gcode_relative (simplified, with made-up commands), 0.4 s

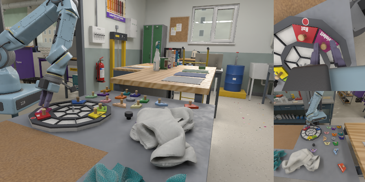R 368 -180 50, -20 -33 -92, -85 52 0, 25. Base. Camera 734 -825 268, -2 97 -23, 100 3 3

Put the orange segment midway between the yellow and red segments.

G91 G1 X4.5 Y6.3 Z21.4 A0.3 B-0.1 C0.5 S24.9
